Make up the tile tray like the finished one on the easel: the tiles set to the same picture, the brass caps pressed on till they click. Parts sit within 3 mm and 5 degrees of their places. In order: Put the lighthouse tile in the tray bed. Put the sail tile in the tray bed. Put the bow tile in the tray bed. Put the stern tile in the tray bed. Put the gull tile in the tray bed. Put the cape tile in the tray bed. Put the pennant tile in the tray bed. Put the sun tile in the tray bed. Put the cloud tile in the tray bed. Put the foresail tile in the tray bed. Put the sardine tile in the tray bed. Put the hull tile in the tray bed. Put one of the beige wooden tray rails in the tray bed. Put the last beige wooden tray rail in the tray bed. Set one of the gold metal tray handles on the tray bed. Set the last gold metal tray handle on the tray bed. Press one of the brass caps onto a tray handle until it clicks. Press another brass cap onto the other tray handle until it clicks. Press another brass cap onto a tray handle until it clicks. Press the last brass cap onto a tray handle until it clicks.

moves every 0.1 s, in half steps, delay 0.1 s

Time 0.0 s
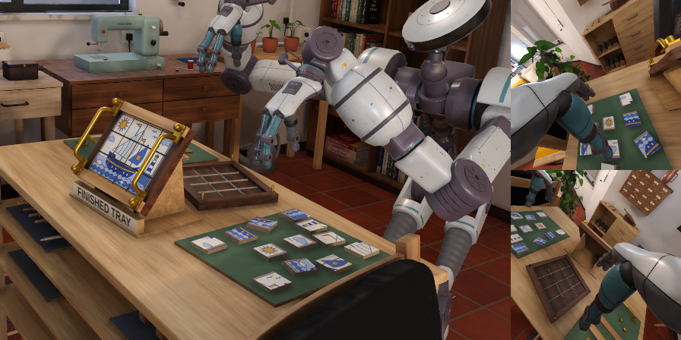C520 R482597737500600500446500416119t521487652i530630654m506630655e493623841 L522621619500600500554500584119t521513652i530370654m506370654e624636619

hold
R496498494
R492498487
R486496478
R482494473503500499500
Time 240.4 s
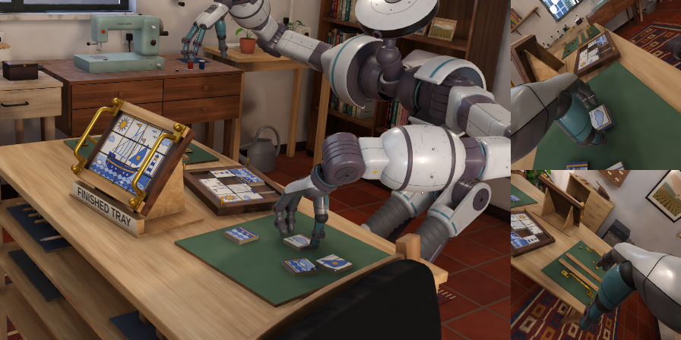C520 R465605816500600500428500431119t521486652i530630654m506630655e522604928 L539670617500600500565501424068t521486653i530398654m506398654e661613622

L498510501
L500508500
L500506500
hold
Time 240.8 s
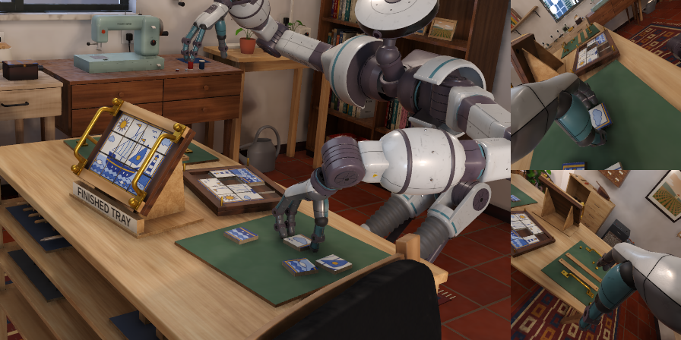C520 R465605816500600500428500431119t521486652i530630654m506630655e522604928 L539672617500600500565501424068t521486653i530398654m506398654e660613622

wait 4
Lt501501500
Lt501501501
hold
Lt501498500i500502500m500501500
L500504500t500494500i500505500m500505500
Lt500491500i500508500m500508500
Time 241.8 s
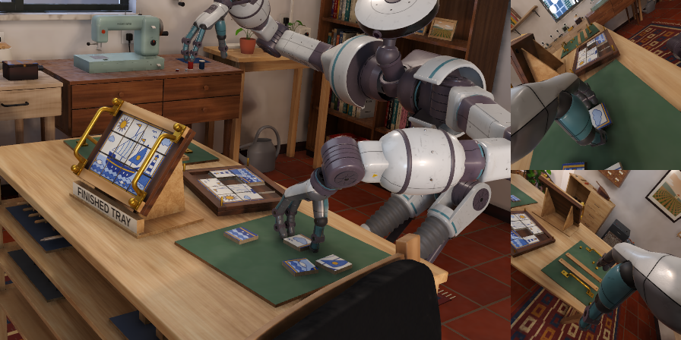C520 R465605816500600500428500431119t521486652i530630654m506630655e522604928 L539672617500600500565500424068t521486653i530398654m506398654e660613622

L501504502t500489500i500505500m500510500
Li500504500m500505500
Lt501495499i500504500m500504500
L498506501t501501499i500504500m500499500
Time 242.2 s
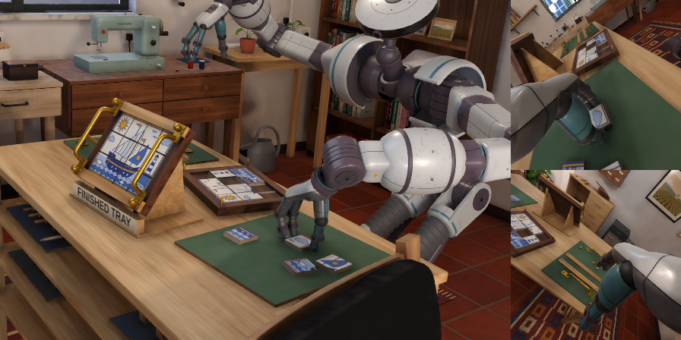C520 R465605816500600500428500431119t521486652i530630654m506630655e522604927 L539672617500600500565500424056t520482654i530405654m506407654e661613622

Lt501498500i500500501m500501500
Lt501493500i500501500m500501500
L500506500t501491500
Li500502499m500503499
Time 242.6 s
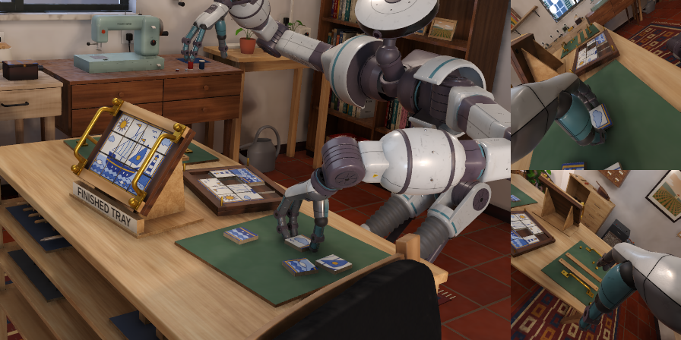C520 R465605816500600500428500431119t521486652i530630654m506630655e522604928 L539672617500600500565500424055t521483653i530407655m506407655e661613622

hold
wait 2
L498504501
L498504501501500502500
hold
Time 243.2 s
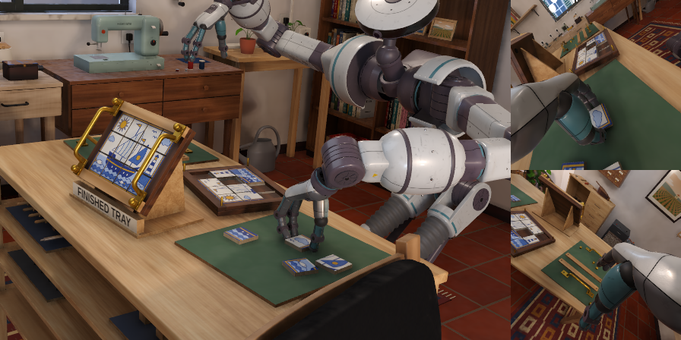C520 R465605816500600500428500431119t521486652i530630654m506630655e522604928 L539672617500600500565500424055t521483653i530408654m506408654e660613622

L500502500
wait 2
L498500501
L498498501
L498496501
hold
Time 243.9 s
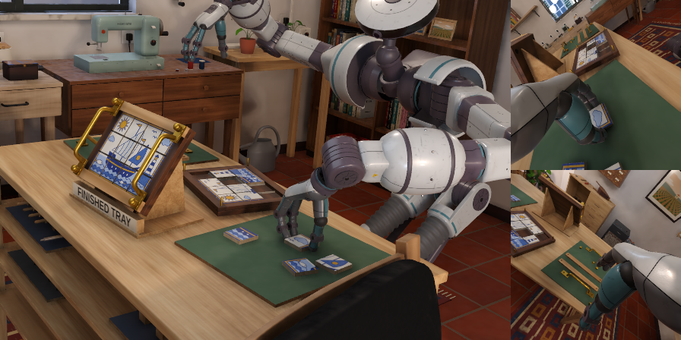C520 R465605816500600500428500431119t521486652i530630654m506630655e522604928 L539671618500600500565500424054t521482653i530407654m506408654e661613622

L500496500
hold
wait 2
L500498500
L500494500e500490500
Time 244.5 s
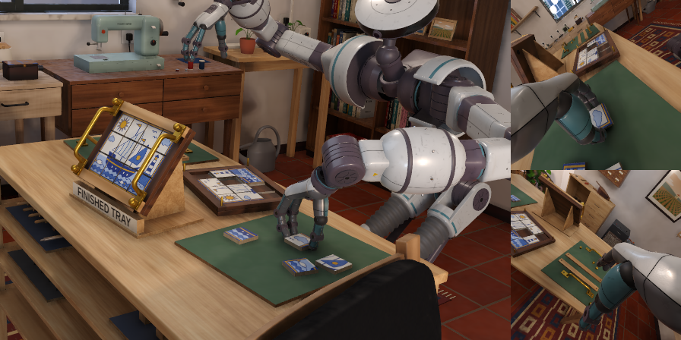C520 R465605816500600500428500431119t521486652i530630654m506630655e522604928 L539671618499600500565501424054t521482654i530407654m506408654e661613622

L500490500
L500488500t499493499i500503500
L498490501
L493492501
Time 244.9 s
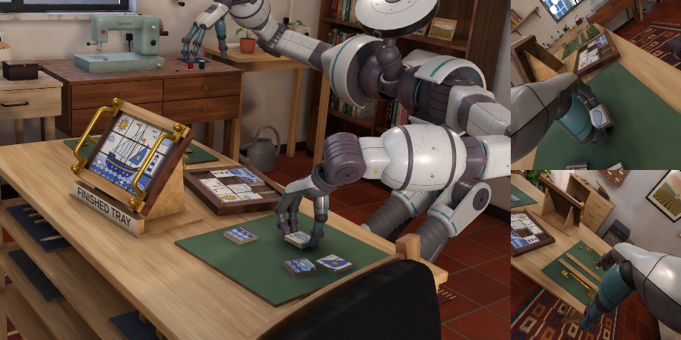C520 R465605816500600500428500431119t521486652i530630654m506630655e522604928 L539669618499600500565501424054t521482653i530407654m506408654e661612622

L486494501
L480498503
L474500505
L468500507
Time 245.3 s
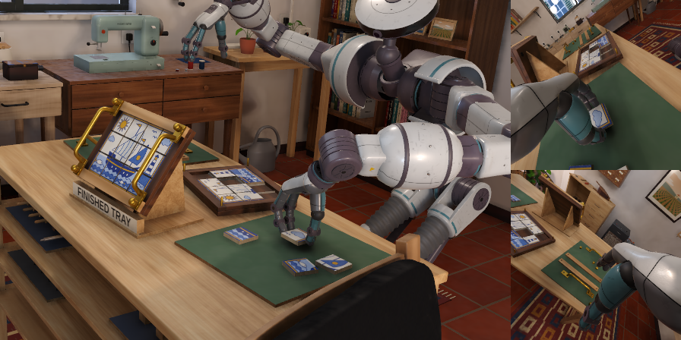C520 R465605816500600500428500431119t521486652i530630654m506630655e522604928 L536668618499600500565501424054t520481653i530407654m506407654e657612621

L461500508
L455500507
L449500509
L446500509e450494501
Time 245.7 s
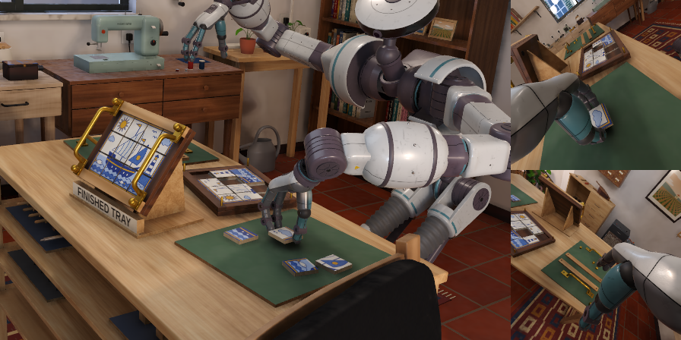C520 R465605816500600500428500431119t521486652i530630654m506630655e522604928 L527668620500600501565501424054t520481653i530407654m506407654e648612621

L445500510
L446498509498498501500
L451500508
L457498506
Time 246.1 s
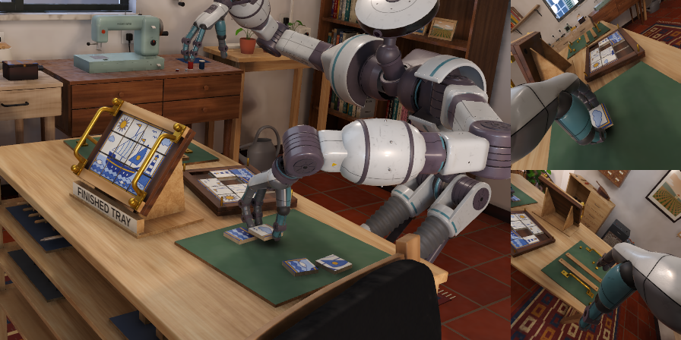C520 R465605816500600500428500431119t521486652i530630654m506630655e522604928 L516668621500600500565501424054t520481653i530407654m506407654e639612622

L465500504
L470500503
L475500504
L481500505
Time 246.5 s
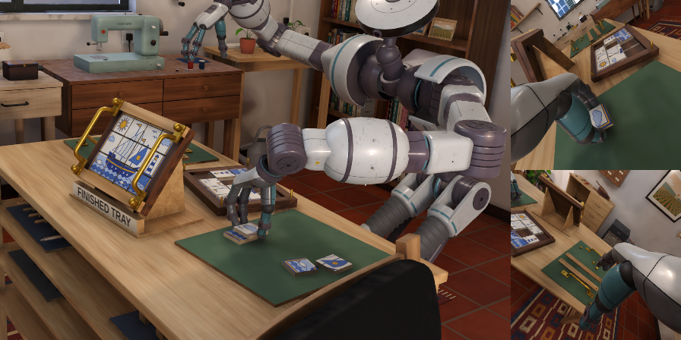C520 R465605816500600500428500431119t521486652i530630654m506630655e522604928 L508668622499600500565501424054t520481653i530407654m506407654e630612623

L488502501
L493504501e493494501
L497504500
L500502500
